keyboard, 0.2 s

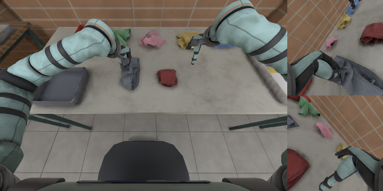R 219 314 375, 0 100 0, 0 0 100, 81, tips 13 -10 103, 18 89 104, 3 90 105. L -80 344 346, 0 100 0, -35 0 -94, 0, tips 13 -36 102, 18 -48 104, 4 -48 104. Base. Head 0 49. Camera 445, 0 89 45, 100 0 0

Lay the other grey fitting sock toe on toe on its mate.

L> d6 f17 w18 q5
